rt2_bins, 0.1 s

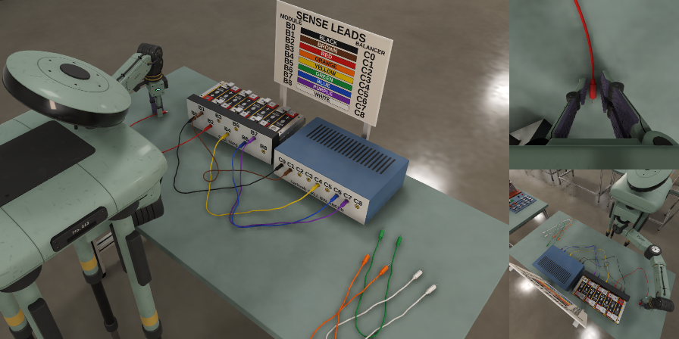R 688 483 18, 0 0 -100, 41 91 0, 22. Base. Camera -273 -847 1138, 56 49 -67, 66 -75 0

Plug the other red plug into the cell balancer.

0 128 128 128 128 128 128 254 128 128 128
